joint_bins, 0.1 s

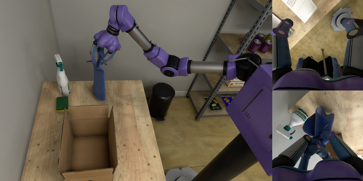R joints 57 32 76 95 -150 -46, 719 -498 279, 37 9 -93, -23 97 0, 0, tips 0 23 143, 9 -1 177, 0 -25 100, -15 0 181. L joints -1 137 118 -70 81 -93, 444 406 299, 0 0 -100, 0 -100 0, 195, tips 0 110 179, 110 0 179, 0 -110 179, -110 0 179. Camera 781 300 940, -24 -64 -73, -97 21 13

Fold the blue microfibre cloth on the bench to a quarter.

128 128 129 128 128 130 0 128 128 128 128 128 128 128 128 128 128 128 128 128 128 128 128 128 128 255 128 128 128 128 128 128 128 128 128 128 128 128
